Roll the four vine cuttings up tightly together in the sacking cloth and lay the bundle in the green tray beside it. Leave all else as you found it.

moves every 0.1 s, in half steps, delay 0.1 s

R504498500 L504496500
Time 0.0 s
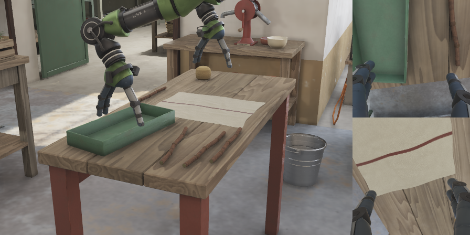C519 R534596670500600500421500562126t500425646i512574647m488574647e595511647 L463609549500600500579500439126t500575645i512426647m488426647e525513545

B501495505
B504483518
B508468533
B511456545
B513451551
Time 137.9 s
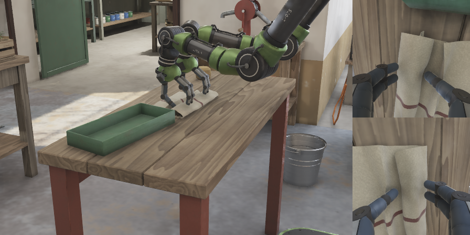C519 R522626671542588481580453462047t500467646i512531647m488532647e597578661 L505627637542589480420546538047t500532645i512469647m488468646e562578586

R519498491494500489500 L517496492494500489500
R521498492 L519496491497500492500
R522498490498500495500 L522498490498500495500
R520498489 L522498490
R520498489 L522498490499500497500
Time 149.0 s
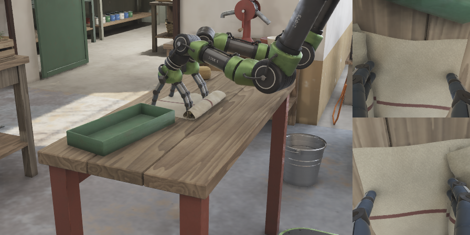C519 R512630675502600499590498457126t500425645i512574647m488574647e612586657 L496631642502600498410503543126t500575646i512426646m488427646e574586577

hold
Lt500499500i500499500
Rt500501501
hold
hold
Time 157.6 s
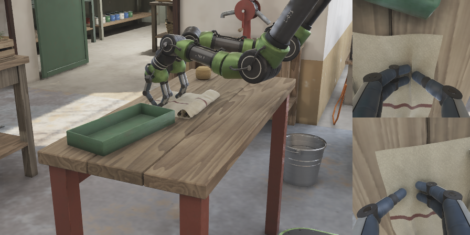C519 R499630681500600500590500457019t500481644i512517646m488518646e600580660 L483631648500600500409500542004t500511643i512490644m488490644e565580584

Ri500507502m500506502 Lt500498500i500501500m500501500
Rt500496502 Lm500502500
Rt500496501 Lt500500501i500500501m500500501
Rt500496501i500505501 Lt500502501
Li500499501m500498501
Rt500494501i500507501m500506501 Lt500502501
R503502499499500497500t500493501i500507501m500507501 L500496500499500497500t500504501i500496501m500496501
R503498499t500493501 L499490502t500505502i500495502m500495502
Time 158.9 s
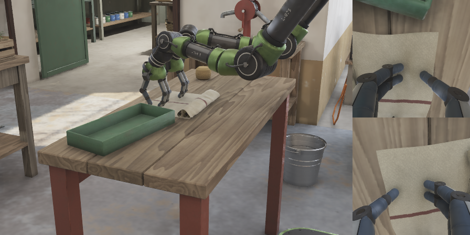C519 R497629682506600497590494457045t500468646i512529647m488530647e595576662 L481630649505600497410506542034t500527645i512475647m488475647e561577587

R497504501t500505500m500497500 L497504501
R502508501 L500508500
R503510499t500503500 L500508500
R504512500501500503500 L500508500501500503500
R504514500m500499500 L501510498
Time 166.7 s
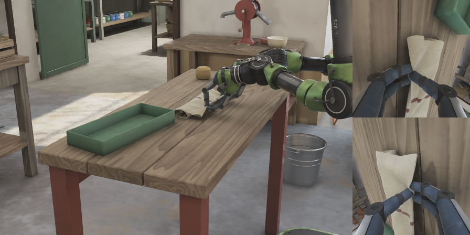C519 R546626660448582524574557465000t500494642i512506645m488507645e672590657 L528626627448582524426442534000t500505642i512493645m488493645e613590531

hold
Lm500508497
Rt500506497i500494497m500494497 Lt500494498i500505498m500505498
Rt500498501i500501500m500501500 Lt500503501i500499500m500498500
Rt500490503i500508501m500508501 Lt500510503i500492502m500492502
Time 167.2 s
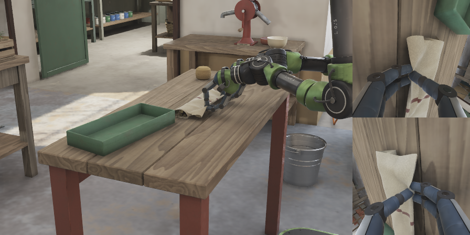C519 R546626660448582524574557465000t500494643i512507645m488507645e672590657 L528626627448582524426442534000t500506643i512493645m488492645e613590531

Rt500488503i500510501m500509501 Lt500513503i500491502m500491502
Ri500509501m500508501
Ri500504501 Lt500505501
hold
Rt500498500i500503500m500503500 Lt500502500i500498500m500498500
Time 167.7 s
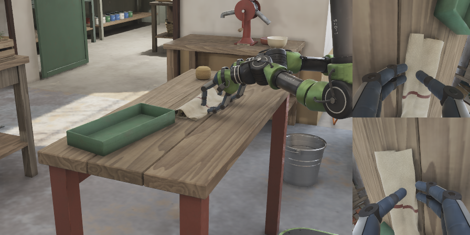C519 R546626660448582524574557465017t500482645i512516646m488516646e672590657 L528626627448582524426442534016t500517645i512484647m488484647e613590531

R503502499499500497500t500497500i500504500m500504500 L505500498499500497500t500504500i500496500m500496500
R505502498498500495500t500498500i500502500m500502500 L508502497496500494500t500501500i500498500m500498500
R509500495494500489500t500494500i500505500m500505500 L511500494494500489500t500506500i500494500m500494500
R511496494491500485500t500498500i500502500m500502500 L513498495492500483500t500501500i500498500m500498500
R511490494489500480500t500492500i500508500m500508500 L514492493489500480500t500508500i500491500m500491500
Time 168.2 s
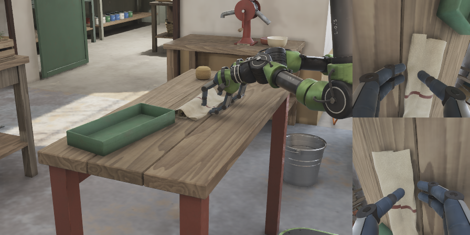C519 R547626659454586521578551463027t500477645i512521646m488521646e671590657 L530626626453586521422449536026t500522645i512479647m488479647e613590532

R513486495489500475500t500498500i500503500m500502500 L513486495489500475500t500501500i500498500m500498500
R511480494488500473500t500492500i500509500m500508500 L511480494488500473500t500509500i500491500m500491500
R510476493486500472500t500498500i500502500m500502500 L509476495486500472500t500502500i500499500m500499500
R507470494486500472500t500492500i500508500m500509500 L508470497486500472500t500509500i500491500m500492500
R505468498486500472500t500498500i500502500m500502500 L505468498486500472500t500501500i500499500m500499500
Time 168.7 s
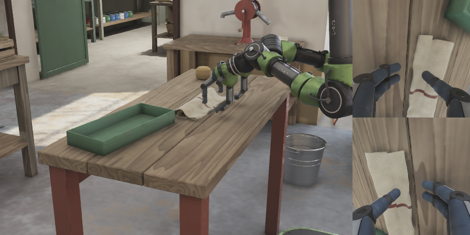C519 R549623658469594514585534459040t500471645i512528646m488528647e665592655 L532623625469594514415465539039t500529646i512472647m488472647e611592538

R497464501486500472500t500492500i500508500m500508500 L499462502486500472500t500508500i500491500m500491500
R489462506486500472500t500498500i500502500m500502500 L490460507486502472500t500501500i500499500m500499500
R474462510486500472500t500492500i500508500m500508500 L475460513486502472500t500508500i500492500m500491500
R460464517486498472500t500498500i500502500m500502500 L461464520486500472500t500501500i500499500m500499500
R448472523489498475500t500493500i500507500m500507500 L450472524489500475500t500508500i500492500m500492500
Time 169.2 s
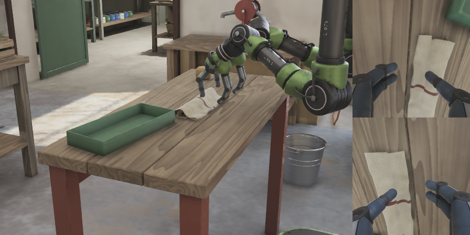C519 R545615660490599504590511457056t500463645i512536646m488536647e649593653 L529615627490599504410489542054t500536646i512465647m488465647e602593552

R445482526491500481500t500499500i500502500m500502500 L447482525491500481500t500501500i500499500m500499500
R445490526493500486500t500494500i500506500m500507500 L447492525493500486500t500507500i500493500m500493500
R447496527496500489500m500505500 L447498525494500489500
R450502524497500492500i500504500 L450504524
R455508524m500501500 L455508522
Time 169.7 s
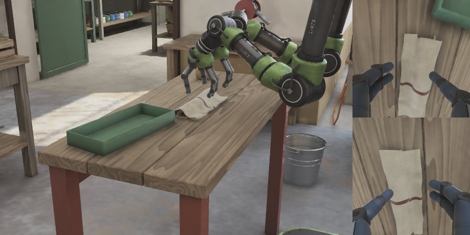C519 R535614665499600500590501457068t500457645i512542646m488542647e631592653 L519614631499600500409499542068t500543646i512458647m488458647e590592565

R461514518t500497500i500503500m500503500 L463512519t500503500i500497500m500497500
R472516514i500503500 L472516514500500500500
R483514508500500500500 L481512509
hold
L497502501
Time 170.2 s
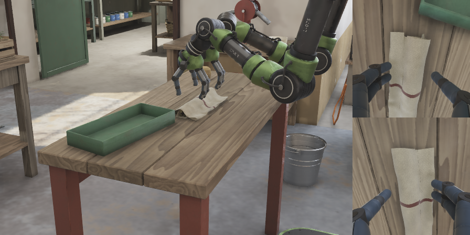C519 R529617668501600500590499457073t500454645i512545646m488545647e626591654 L513617634500600500409500542073t500546646i512456647m488456647e586591569

hold
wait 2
R501502498505500509500t500502500i500498500m500498500 L501504498505500509500t500499500i500501500m500501500
R499504497509500519500t500503500 L499508497510500517500t500498500
R499510497514500528500t500508500i500494500m500494500 L499514497514500528500t500492499i500506499m500506499
R501516498516500533500t500501500i500499500m500499500 L500516500516500533500t500495500i500504500m500504500
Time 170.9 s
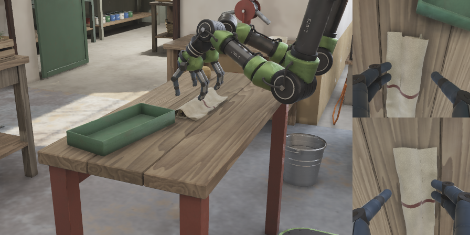C519 R529618668493600504590508457068t500457645i512543646m488543647e630592654 L512618634492600504410491542069t500543646i512457647m488457647e589592565

R500520500518500539500t500507500i500494500m500494500 L500520500518500539500t500499500i500501500m500501500
R500524500518500539500t500501500i500498500m500498500 L500524500518500539500t500493500i500506500m500506500
R502524501518500539500t500506500i500496500m500496500 L503524499519500537500t500499500i500501500m500502500
R504522500517500536500t500499500i500499500m500499500 L505524498518500534500i500501500m500501500
R509522495515500531500i500501500m500501500 L509520495515500531500t500503500
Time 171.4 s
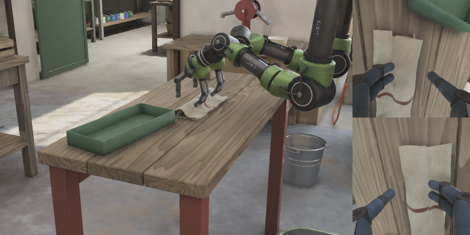C519 R528622668470594514585534459059t500462646i512538647m488538647e645593653 L511622634469594514414466539058t500538645i512462647m488462647e600593554

R514518493513498525500i500501500m500501500 L514516493512502527500
R517514490511498520500 L518512493510502522500
R521508487508498517500t500499500 L522508490508502517500
R524504486505500513500 L525502489506500511500
R528502486 L528500486505500509500
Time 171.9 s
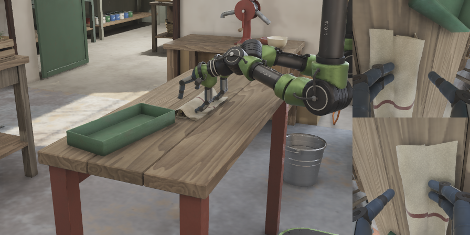C519 R531625666454586521578551463061t500460646i512539647m488539647e656593653 L514625633454586521422449536062t500540645i512461647m488461647e606593546

R530498487502500505500 L531500485
R532498488 L531500485
R532498488501500503500 L532500486501500503500
R531498485501500503500 L531498485
R528496486501500503500 L528498486501500503500
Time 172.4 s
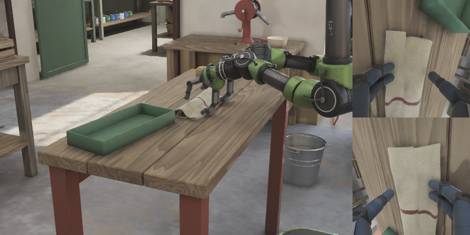C519 R536625664452585522577553464062t500460646i512539647m488539647e662592654 L519625631451584523423446536062t500540645i512461647m488461647e610592540

R525494489 L523494488
R514488493499500497500 L512486492499500497500
R501482498497500492500 L501480498497500492500
R484478506492500483500 L486478507492500483500
R470478513489500475500 L472478514487500475500
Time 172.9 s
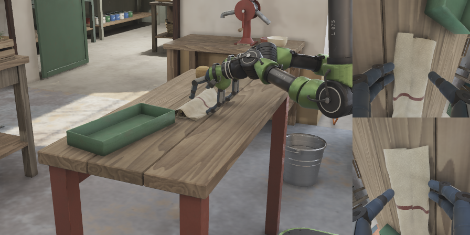C519 R539623663454586521578550463062t500460646i512539647m488539647e663592654 L522622629454586521422449536062t500540645i512461647m488461647e610592540

R458482516485500469500 L460484522483500469500
R452490520483500464500 L455492524483500464500
R454500519483500464500 L455498524483500464500
R461504518484500467500 L461502520484500467500
R475504511488500477500 L475500513488502477500
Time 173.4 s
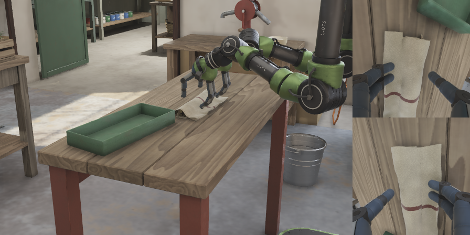C519 R531621666474596512586529459062t500460646i512539647m488539647e642593653 L514622633473596512413471540062t500540645i512461647m488461647e598593556

hold
L499498502498500495500
L503498499
hold
hold
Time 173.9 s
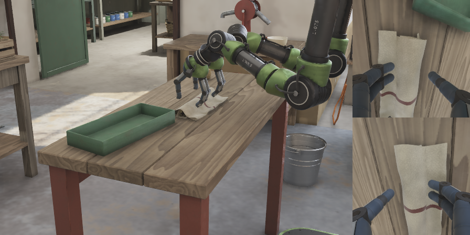C519 R529622667481598509588521458062t500460646i512539647m488539647e638593653 L512622634481598508411479541062t500540645i512461647m488461647e595593560

hold
hold
R500498500
hold
hold
R494504504499500497500 L494504504
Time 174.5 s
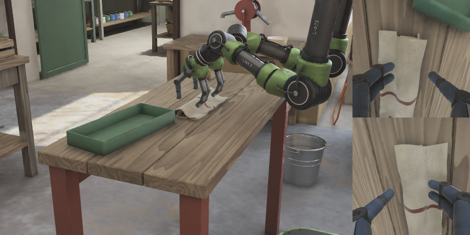C519 R528622667481598509588521458062t500460646i512539647m488539647e638593653 L512622634481598508411479541062t500540645i512461647m488461647e595593560

R489510510498500495500 L488512508499500497500
R486516511495500491500 L485518509497500492500
R489522510494500489500 L486522507495500487500
R493524506492498483500 L491524505492500483500
R498524504491500481500 L497524501491500481500
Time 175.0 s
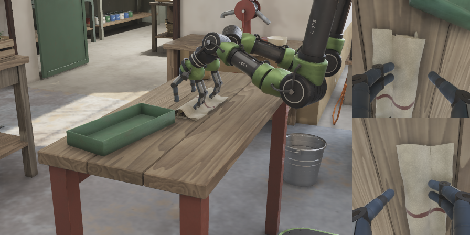C519 R526625669488599506589513457062t500460646i512539647m488539647e633592654 L510626635487599506410486541062t500540645i512461647m488461647e591592563

R503522499491500481500 L502522501491500481500
R505518498492500483500 L505520498490500483500
R508516497494500484500 L505516498491500485500
R507512499495500487500 L506514496493500486500
R505508498495500491500 L506510496
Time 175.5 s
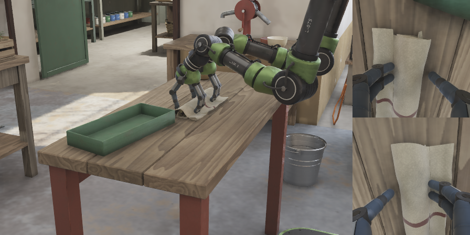C519 R527630669500600500590500457062t500460646i512539647m488539647e627591654 L511630635500600500409500542062t500540645i512461647m488461647e587591567

R503506497496500494500 L503506497498500495500
hold
hold
L503502499
hold
hold
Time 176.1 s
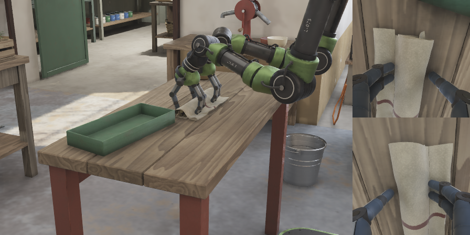C519 R527630669503600499590497457062t500460645i512539647m488539647e626591654 L511631635502600499409502542062t500540645i512461647m488461647e586591568

R503502497501500503500 L505502498501500503500
R506502496502500505500t500504500i500496500m500496500 Lt500496500i500504500m500504500
Rt500505500i500495500m500495500 L505502498503500503500t500495500i500505500m500505500
R505502498t500505500i500495500m500495500 Lt500495500i500505500m500505500
Rt500505500i500495500m500495500 Lt500495500i500505500m500505500
Rt500505500i500495500m500495500 L500504500t500495500i500505500m500505500
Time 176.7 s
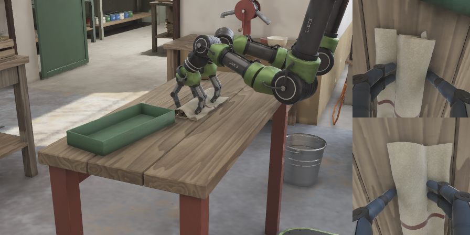C519 R528630668501600500590499457054t500464645i512535646m488535647e628591654 L512631634501600500409501542054t500536645i512465646m488465647e587591567

Rt500505500i500495500m500495500 Lt500495500i500505500m500505500
Rt500505500i500495500m500495500 Lt500495500i500505500m500505500
Rt500505500i500495500m500495500 Lt500495500i500505500m500505500
Rt500505500i500495500m500495500 Lt500495500
Rt500506500 Lt500494500i500505500m500505500
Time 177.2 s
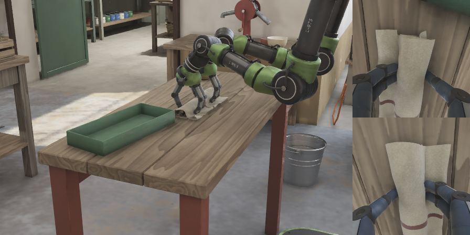C519 R528630668501600500590499457045t500469646i512531647m488531647e628591654 L512631635501600500409501542046t500531646i512469646m488468647e587591567

Rt500501500i500495500m500495500 Lt500499500
Ri500498500 Lm500501500
Ri500499500 Lt500496499i500502500m500503500
Rm500494500 Lt500491498i500505499m500505499
Lt500487497i500508499m500508499
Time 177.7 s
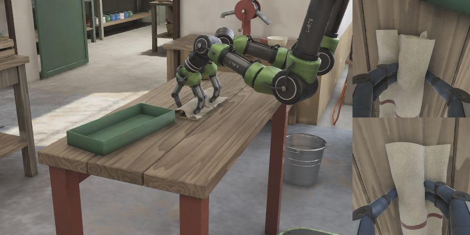C519 R528630668501600500590499457045t500468646i512531647m488531647e628591654 L512631635500600500409500542045t500531646i512469647m488468647e587591567

Rt500504498i500497499m500497499 Lt500488497
Rt500509498i500494499m500494499 Lm500509498
Rt500512497i500491498m500491498 Lt500491498i500508499
Rt500511497 Lt500493499i500507499m500508499
Rt500508498i500493499m500493499 Lt500494499i500506499m500506499
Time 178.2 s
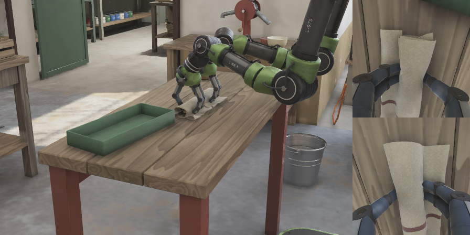C519 R528630668501600499590499457032t500476644i512525646m488525646e628591654 L511631635501600500409501542029t500521644i512475646m488474645e587591567

Rt500506499i500494499m500494499 Li500506499m500506499
Lt500494498i500506499m500507499
Rt500505499m500494499
Rt500506499i500495499
Ri500495499
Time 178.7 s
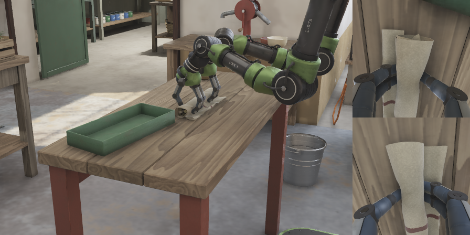C519 R528630668500600500590500457026t500479644i512522645m488522646e628591654 L511631635500600500409500542027t500520644i512477645m488476646e587591567

Li500505499
Ri500494499m500494499
hold
Rt500506498
Rt500507498
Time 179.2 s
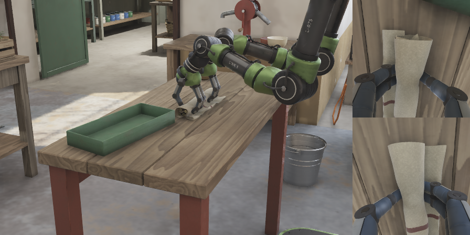C519 R528630668500600500590500457026t500479644i512522646m488522646e628591654 L512631635500600500409500542027t500520644i512477645m488476646e587591567

Lt500493498
hold
hold
hold
R503500499 L501500498
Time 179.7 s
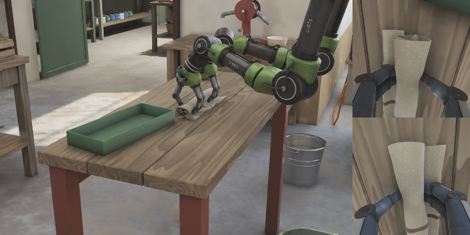C519 R528630668500600500590500457025t500479644i512522646m488522646e628591654 L512631635500600500409500542027t500520644i512477645m488476646e587591567

R503498499 L501498498
R503496499 L501496498
L503494499
R502494501 L503492499i500506499
R502492501 L503492499
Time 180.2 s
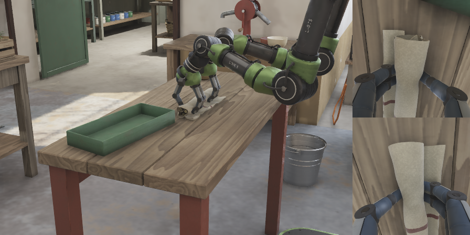C519 R528630668500600500590500457025t500479644i512522646m488522646e628591654 L512631635500600500409500542027t500520644i512477646m488476646e588591567

R502490501 L503492499m500507499
L503492499
R501492498 L501492498
R501492498m500494498 L500492500
R501492498 L500492500
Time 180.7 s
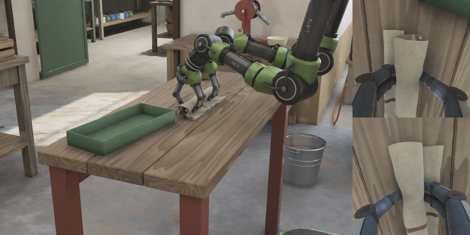C519 R528629668500600500590500457025t500479644i512522646m488522646e628591654 L512629634500600500409500542026t500520644i512477646m488476646e587591567

R503492499 L500492500t500492498
R503492499i500494499m500494499 L501492498
R503492499 L501490498m500507498
R502492501 Li500506499
R502492501t500507499i500494499m500494499 L502492501t500493498i500506498m500506498
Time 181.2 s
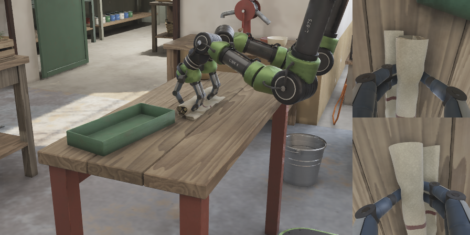C519 R528627668500600500590500457021t500481644i512520646m488520646e627591654 L511628634500600500409500542022t500517644i512479646m488478646e587591567

R501494503 L502492501i500506499m500506499
R501492503 L503490499
R500492500t500508498i500494499m500494499 L501490498
R500490500i500494498 L501490498t500494499i500505499m500505499
R501490498m500494498 L501492498i500506499m500505499
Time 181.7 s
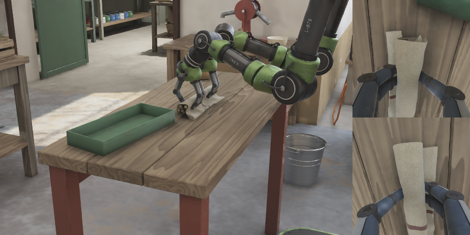C519 R528626669500600500590500457019t500483644i512519646m488518646e627591654 L512626635500600500409500542019t500516644i512481646m488480646e587591567

R503490499t500508497i500493498m500493498 L501492498t500494499m500505499
Lt500493498m500506499
Rt500506498 Li500506499m500506499
Rt500506498 Li500506498
Lt500493497i500506498
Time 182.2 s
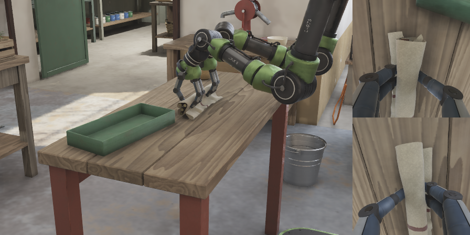C519 R528625668500600500590500457014t500485644i512516646m488516645e627591654 L511626634500600500409500542015t500515644i512482646m488482646e587591567

Lm500506498
Rt500506498 Lt500493498
hold
hold
hold
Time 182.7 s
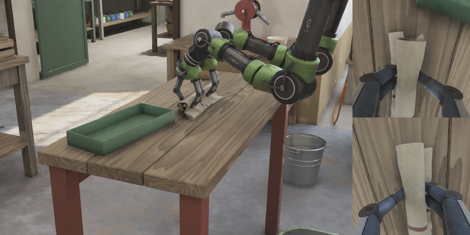C519 R528625668500600500590500457014t500485644i512516646m488516646e627591654 L511626634500600500409500542015t500515644i512483646m488482646e587591567

Li500507498
Lt500492497
Lm500507498
hold
hold
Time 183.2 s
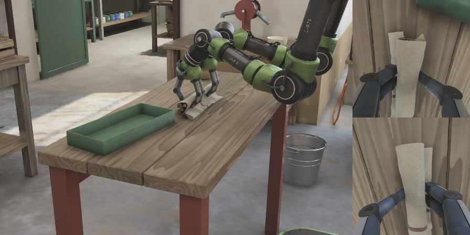C519 R528625668500600500590500457014t500485644i512516646m488516646e627591654 L511626634500600500409500542015t500514645i512483646m488482646e587591567

hold
hold
hold
hold
hold
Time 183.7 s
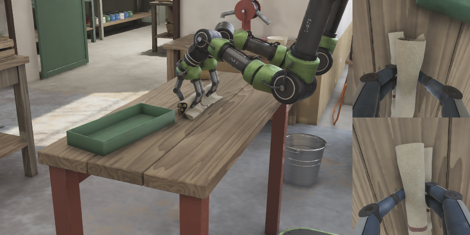C519 R528625668500600500590500457014t500485644i512516646m488516646e627591654 L511626634500600500409500542015t500514645i512483646m488482646e587591567

hold
hold
hold
hold
hold
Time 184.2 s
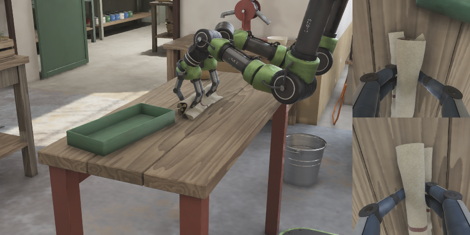C519 R528625668500600500590500457014t500485644i512516646m488516646e627591654 L511626634500600500409500542015t500514644i512483646m488482646e587591567

R503492499 L501492498498500499500
R503486499499500497500 L501484498
R502476501498500495500 L501474498497500497500
R502468501497500492500 L501466498496500494500
R502462501496500489500 L503462499496500489500
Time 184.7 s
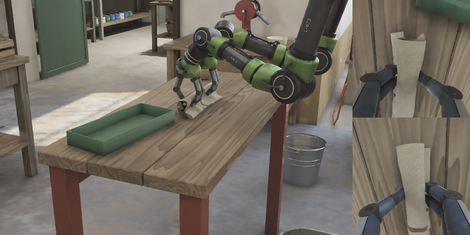C519 R528623668502600499590498457014t500485644i512516646m488516646e625590655 L511623634501600499409502542015t500514645i512483646m488482646e585591569

R500458500495500487500 L503458499495500487500
R500458500492500483500 L502458501492500483500
R500458500489500480500 L500458500489500480500
R500458500490500478500 L499458502490500478500
R500460500490500478500 L499460502490500478500
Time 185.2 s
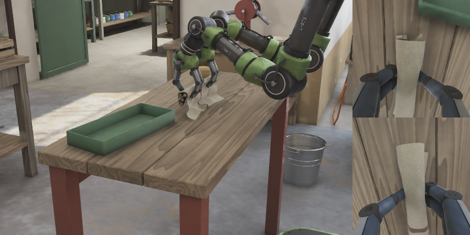C519 R528614669514599493589484457014t500485644i512516646m488516646e616588656 L512614634514599494410515541015t500515645i512483646m488482646e578588575

R500464500491500481500 L500466500491500481500
R500472500493500486500 L500474500493500486500
R502482501495500491500 L501482498495500491500
hold
hold
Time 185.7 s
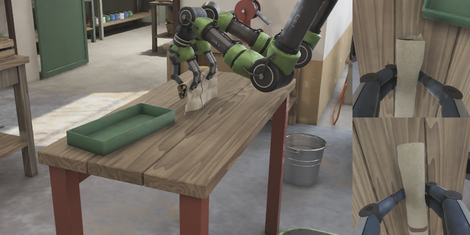C519 R528609669524597489587474458014t500485644i512516646m488516646e609585657 L512610634523597489412526541015t500515645i512483646m488482646e573585579

hold
hold
hold
hold
hold
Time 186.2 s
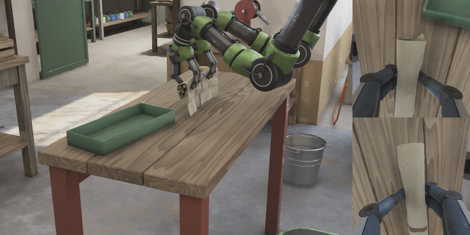C519 R528609669524596489587474458014t500485644i512516646m488516646e609585658 L512610634523597489412526540015t500514645i512483646m488482646e573585579

hold
hold
hold
hold
hold
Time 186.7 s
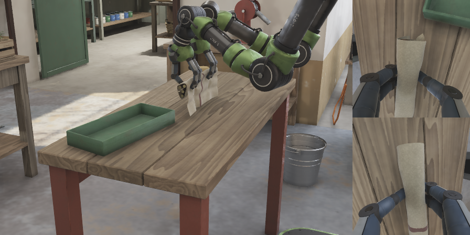C519 R528609669524596489587474458014t500485644i512516646m488516646e609585658 L512610634523597489412526540015t500515645i512483646m488482646e572585579

hold
hold
hold
hold
hold
